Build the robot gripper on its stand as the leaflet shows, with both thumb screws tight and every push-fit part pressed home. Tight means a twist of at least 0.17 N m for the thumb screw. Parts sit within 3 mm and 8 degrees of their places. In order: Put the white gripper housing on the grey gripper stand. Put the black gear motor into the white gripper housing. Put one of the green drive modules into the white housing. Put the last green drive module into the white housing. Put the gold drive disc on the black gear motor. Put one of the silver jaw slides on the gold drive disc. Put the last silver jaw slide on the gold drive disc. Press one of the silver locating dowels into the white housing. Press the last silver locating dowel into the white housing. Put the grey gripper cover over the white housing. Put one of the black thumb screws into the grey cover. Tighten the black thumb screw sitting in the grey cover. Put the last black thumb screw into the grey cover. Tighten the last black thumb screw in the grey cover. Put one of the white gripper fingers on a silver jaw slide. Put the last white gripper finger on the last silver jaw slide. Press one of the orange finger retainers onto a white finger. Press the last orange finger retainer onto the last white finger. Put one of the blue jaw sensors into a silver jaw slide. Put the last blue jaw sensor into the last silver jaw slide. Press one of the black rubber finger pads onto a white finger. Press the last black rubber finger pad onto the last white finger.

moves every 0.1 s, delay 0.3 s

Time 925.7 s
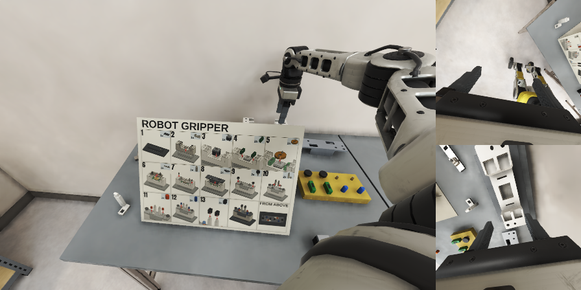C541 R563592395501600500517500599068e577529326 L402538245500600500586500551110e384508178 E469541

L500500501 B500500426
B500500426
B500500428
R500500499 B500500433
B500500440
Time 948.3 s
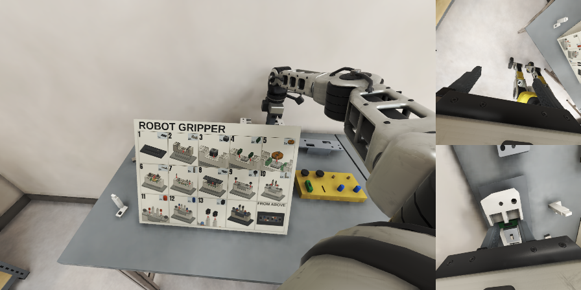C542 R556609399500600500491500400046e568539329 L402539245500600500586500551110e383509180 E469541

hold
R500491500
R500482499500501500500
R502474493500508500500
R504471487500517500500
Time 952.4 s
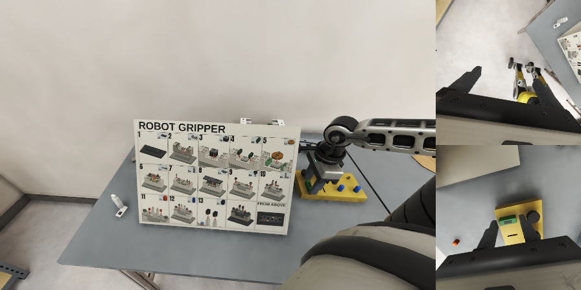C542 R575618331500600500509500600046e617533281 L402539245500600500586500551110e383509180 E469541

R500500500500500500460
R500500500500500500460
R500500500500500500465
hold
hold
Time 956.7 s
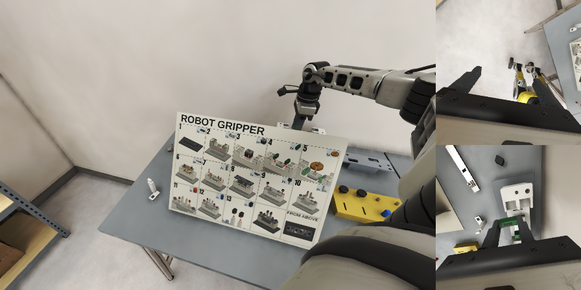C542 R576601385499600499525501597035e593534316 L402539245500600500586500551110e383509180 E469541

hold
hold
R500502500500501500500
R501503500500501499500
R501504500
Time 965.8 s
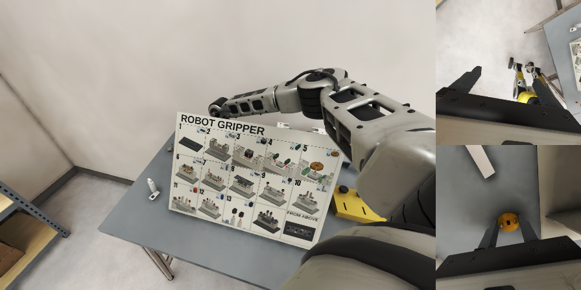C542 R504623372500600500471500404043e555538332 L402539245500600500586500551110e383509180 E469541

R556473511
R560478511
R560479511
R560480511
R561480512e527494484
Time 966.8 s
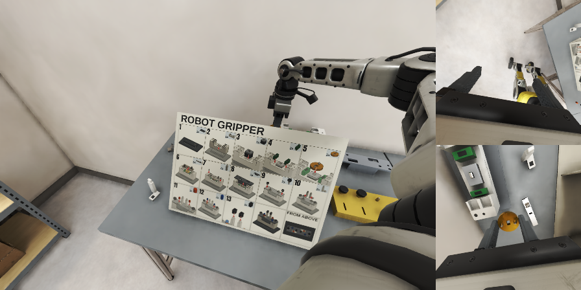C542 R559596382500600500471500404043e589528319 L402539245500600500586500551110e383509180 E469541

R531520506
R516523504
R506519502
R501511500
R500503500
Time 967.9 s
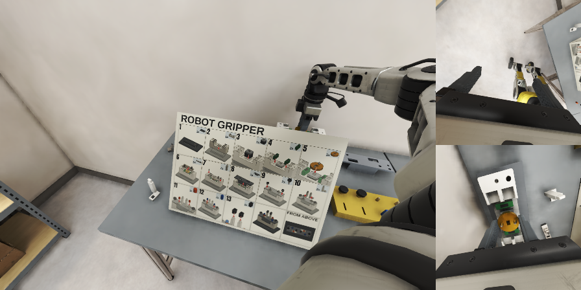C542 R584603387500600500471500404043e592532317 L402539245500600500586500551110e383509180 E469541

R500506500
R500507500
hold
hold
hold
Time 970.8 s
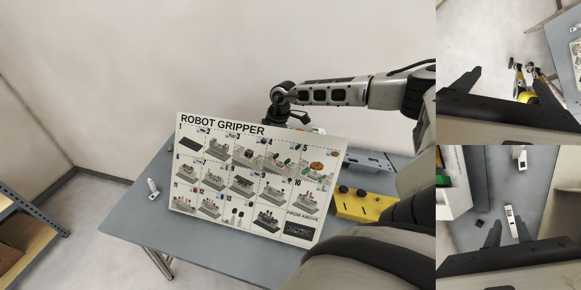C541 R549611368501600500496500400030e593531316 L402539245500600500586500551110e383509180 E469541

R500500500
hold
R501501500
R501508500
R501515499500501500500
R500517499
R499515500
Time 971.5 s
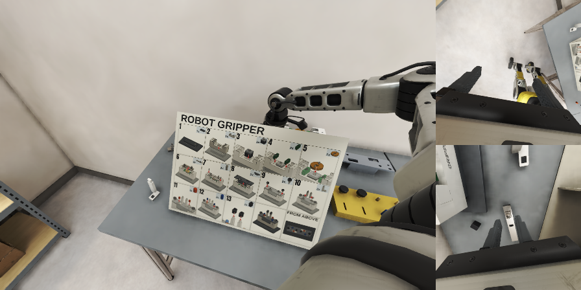C541 R548615367500600500497500400030e592532317 L402539245500600500586500551110e383509180 E469541

R500512500
R500508500
R500504500
hold
hold
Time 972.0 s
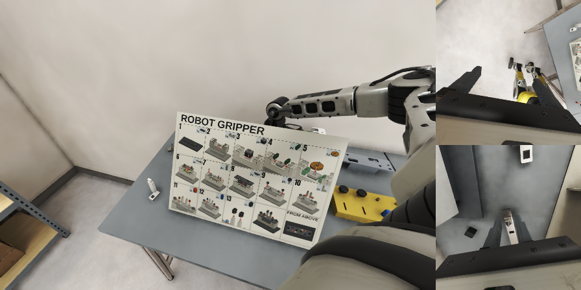C542 R549622367500600500496500400030e590534318 L402539245500600500586500551110e383509180 E469541

R500500500500500500470
hold
hold
hold
hold
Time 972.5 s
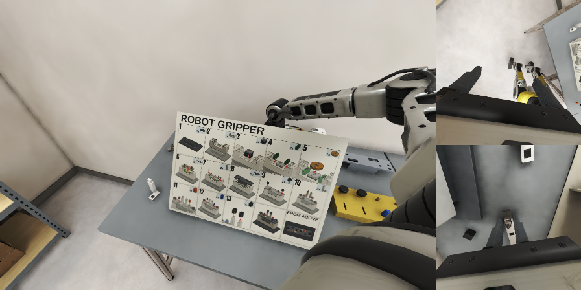C541 R548623367500600500496500400013e590534319 L402539245500600500586500551110e383509180 E469541

hold
R500492500
R502482501
R506468503500501500500
R513459506500502500500
R523456511500504500500
R533459515500506500500
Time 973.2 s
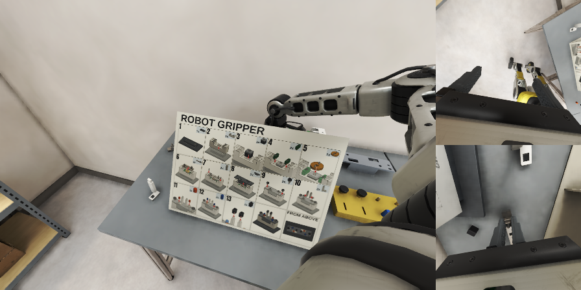C542 R549618367500600500496500400013e591533318 L402539245500600500586500551110e383509180 E469541

R541464519500508500500
R544469521500508500500
R546473522500507500500
R547476522500507500500e497494502
R544484520500507500500e494493505
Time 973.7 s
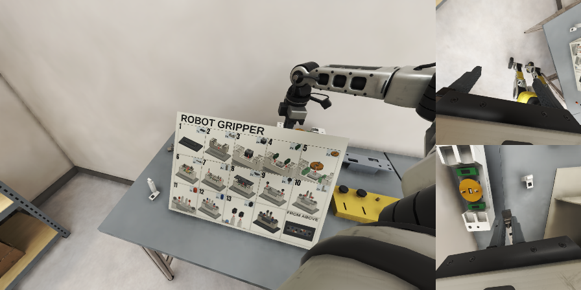C542 R566597375500600500485500401013e598530312 L402539245500600500586500551110e383509180 E469541

R538493518500506500500
R530508514500504499500
R520519510501503499500
R511520506
R504516502
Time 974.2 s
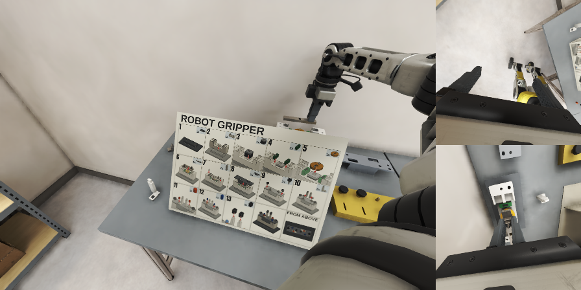C541 R589589385499600499473499404013e596528313 L402539245500600500586500551110e383509180 E469541

R500508501
R500502500
hold
hold
hold
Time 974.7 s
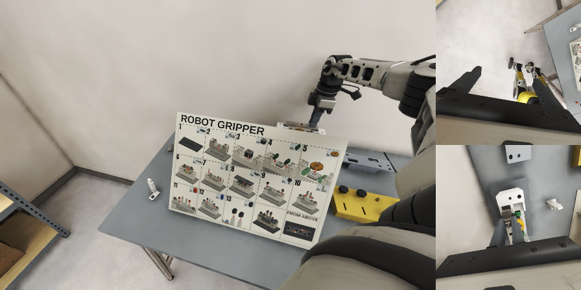C542 R593597388500600500472500404013e593530316 L402539245500600500586500551110e383509180 E469541

R500501500
R500502500
R500503500
R499504500
R499505500
R500505500
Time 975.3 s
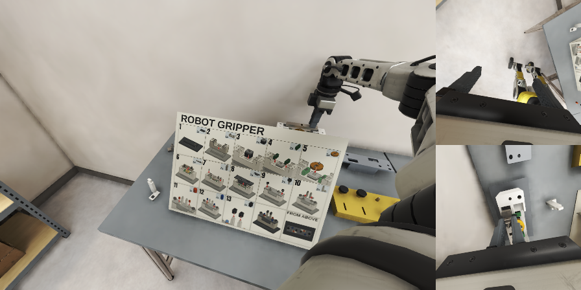C542 R593597387500600500472500404013e593530316 L402539245500600500586500551110e383509180 E469541

R500505500
R500504500
R500502500
hold
hold
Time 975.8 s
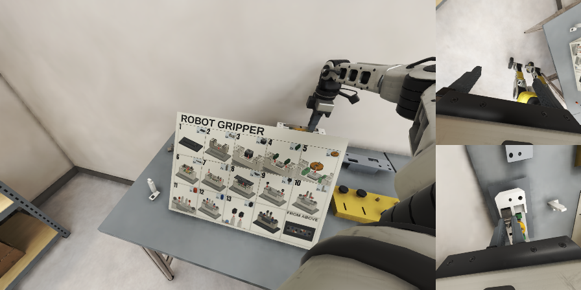C542 R593600387500600500472500404013e593531316 L402539245500600500586500551110e383509180 E469541

R500501500500501500511
R500500500
hold
hold
hold
hold
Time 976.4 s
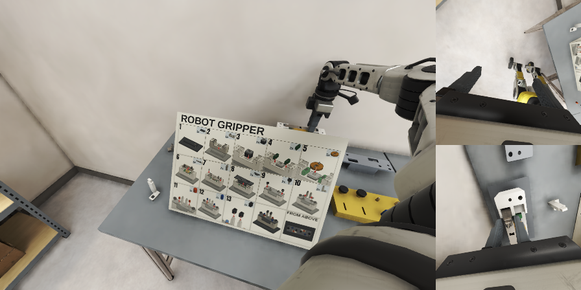C541 R593601388500600500471500404024e592531317 L402539245500600500586500551110e383509180 E469541

hold
L499501502501501500500
L498502505502502501500
L497503507503504502500
L496504510504506502500
L494505514505508503500
L492505517506510504500
L490506520507511505500
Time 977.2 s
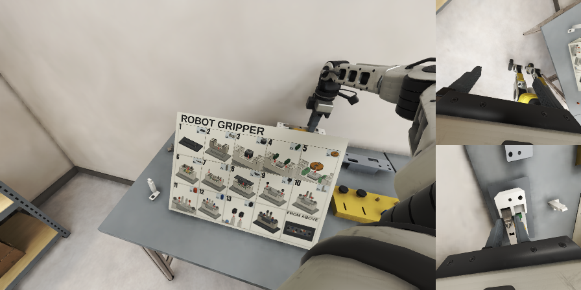C541 R593601388500600500471500404024e593531317 L401540247499600503588500548110e383509180 E469541

L489507523508513506500
L488507525509516508500
L487507528509518510500
L486506530510519511500
L485505532510521513500
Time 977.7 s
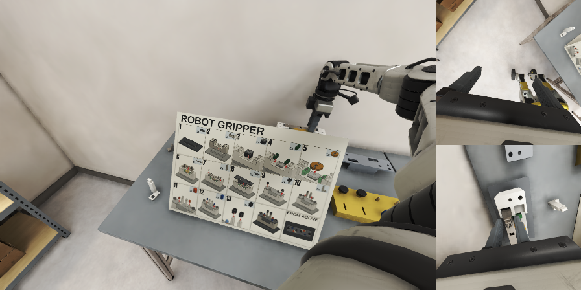C541 R593601388500600500471500404024e593531317 L396543258492598517596503527110e382511183 E469541

L484505533510524516500
L485503534510526519500
L487502535510528521500
L488500536510529524500
L490499536509530527500
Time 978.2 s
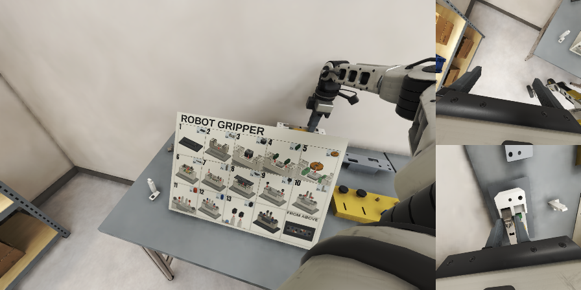C541 R593601388500600500471500404024e593531317 L389546273481591538597523494110e380512185 E469541

L494497536508532530500e496511506
L497496535508533532500
L501496533508533535500
L506495530507533538500
L510495527507534540500e497513501
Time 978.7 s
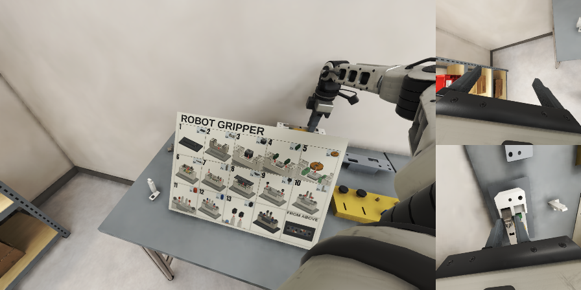C541 R593601388500600500471500404024e592531317 L384546293472571565560566455110e379516188 E469541

L513495523508534543500e498515500
L517494517510533546500e499515498
L525490512513533548500
L534484507517534548500
L543479502519534545500
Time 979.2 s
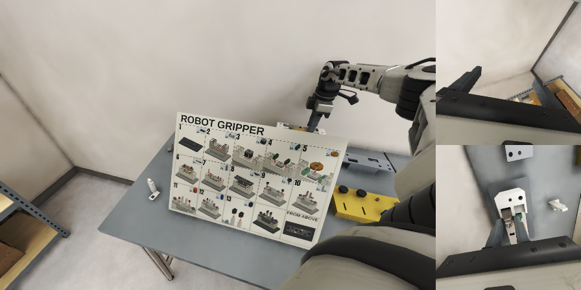C541 R593601388500600500471500404024e593531317 L387544309481541589470584455110e378522190 E469541

L551477496520533541500
L556478489521534537500
L558484482519534535500
L555494475518533534500
L551503469517533534500
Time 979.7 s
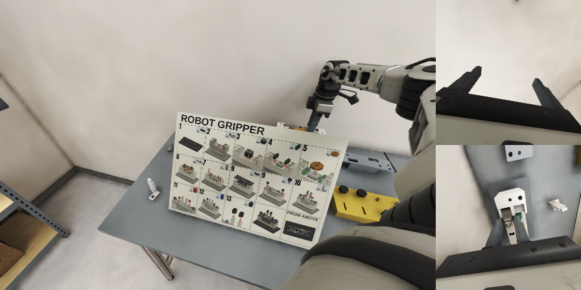C541 R593600388500600500471500404024e593531317 L408535311521508597406529518110e377526188 E469541

L544512465515533533500
L536518462512532533500e499502504
L527523461510531533500
L518527461508529532500
L508527464506527532500
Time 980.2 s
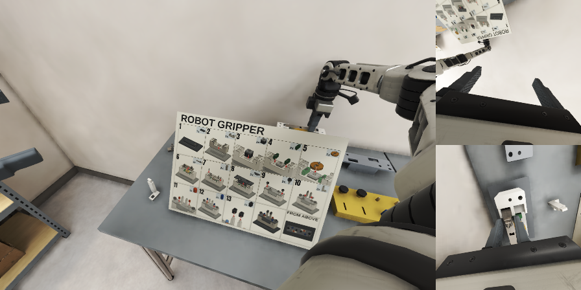C541 R593600388500600500471500404024e593531317 L436533297571510569440458568110e377527189 E469541

L498528467504525532500e499498506
L489528470502522531500e499500505
L481526474501519530500
L475522478500517529500
L471518481498515527500
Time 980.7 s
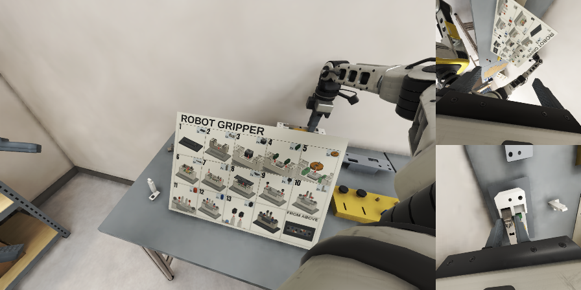C541 R593601388500600500471500404024e592531317 L443548276580552531515433572110e377527191 E469541

L469513484497512526500e499498505
L468509487497509524500e500498506
L468506489497507522500e500498505
L470502490497506520500e500497504
L472500492498505518500e500498503
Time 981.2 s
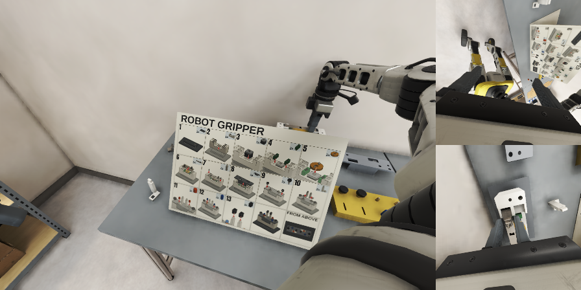C542 R593601388500600500471500404024e592531317 L429559265548587511567455559110e377525193 E469541

L475498493498504516500
L479498494497502513500
L483497495498501511500
L486497496498501509500
L490497497499501506500
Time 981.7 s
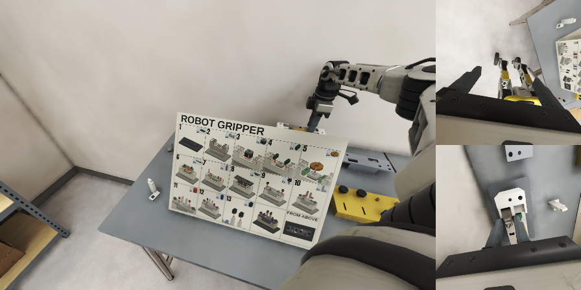C541 R593601388500600500471500404024e593531317 L413561260515599503584486552110e377524194 E469541

L494498498499501504500
hold
hold
R500499500 L500500500
R500492500
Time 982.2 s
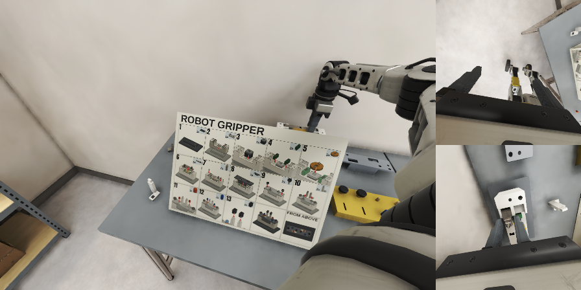C541 R593601388500600500471500404024e592531317 L406559258500600500586500551110e377523194 E469541

R500483499
R497474497
R492469493
R478468484
R466469474
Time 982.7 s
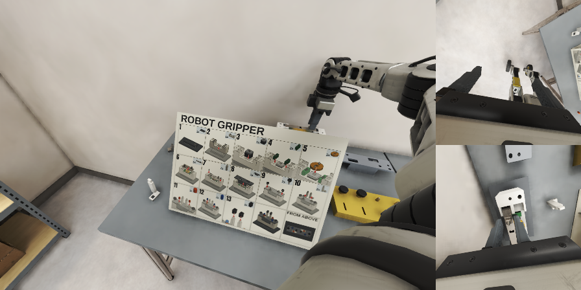C542 R593597387500600500471500404024e593530316 L406559258500600500586500551110e377523195 E469541

R459472467499500500500
R458475466
R462479470
R468482474
R476488481
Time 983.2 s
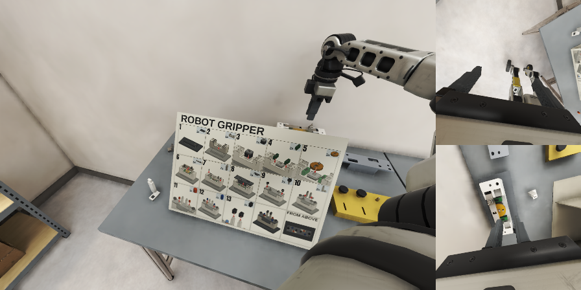C541 R577579375500600501471501404024e603528307 L406559258500600500586500551110e377523195 E469541

R484492488
R491497494
hold
hold
R500500500
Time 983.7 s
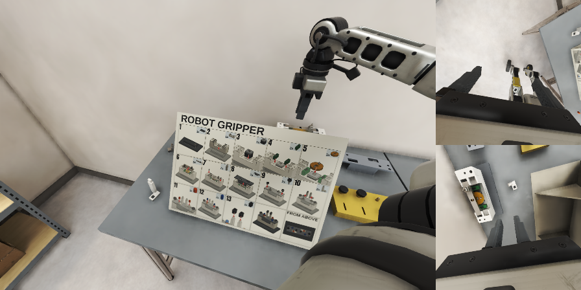C541 R564572365500600500471500404024e604528306 L406559258500600500586500551110e377523195 E469541

B500500499
B500500495
B500500487
B500500478
R501500500 B500500469
L500500501 B500500460
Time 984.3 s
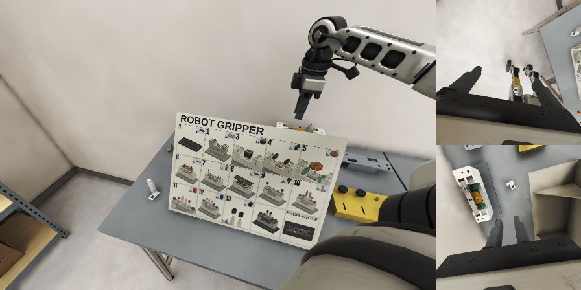C541 R564572365500600500471500404024e604528306 L406559258500600500586500551110e377523195 E469541

R501500500 B500500452
B500500445
R501500500 L501500500 B500500438
R501500499 B500500432
B500500428
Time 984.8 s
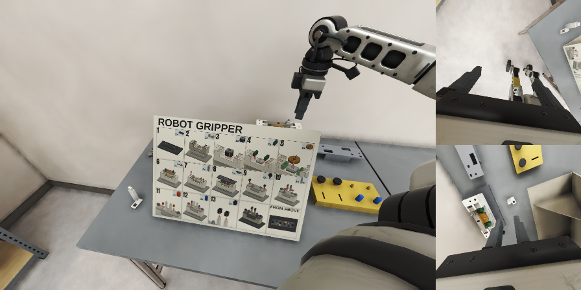C541 R564572365500600500471500404024e604528306 L406559258500600500586500551110e377523195 E469541

B500500424
L500500501 B500500421
B500500420
B500500419
B500500419
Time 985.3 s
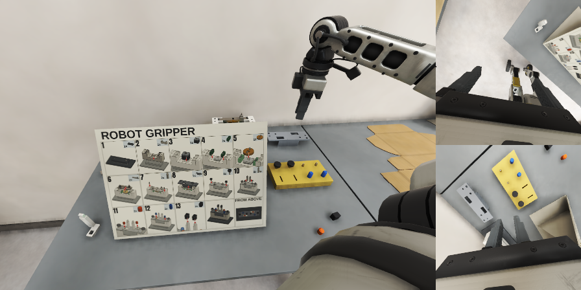C542 R564572364500600500471500404024e604528305 L406559258500600500586500551110e377523195 E469541

R501500500 B500500421
B500500424
R500500500 B500500428
B500500432
L500500499 B500500438
